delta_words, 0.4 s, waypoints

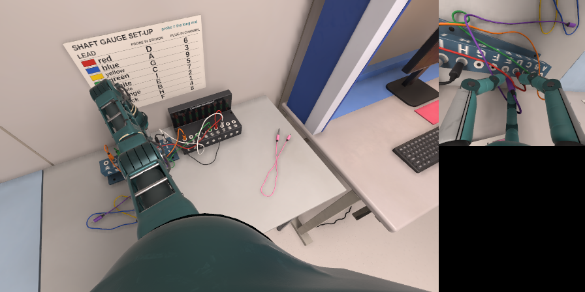R -331 638 446, -33 94 -9, -91 -34 -24, 29, tips 0 -23 153, 20 12 153, -20 11 153. Base. Camera 1646, 0 83 56, 100 0 0

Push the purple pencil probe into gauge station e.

R left 1 up 1 near 1 tipaway 0 close 3t500502500i498499500m501500500 B500500500
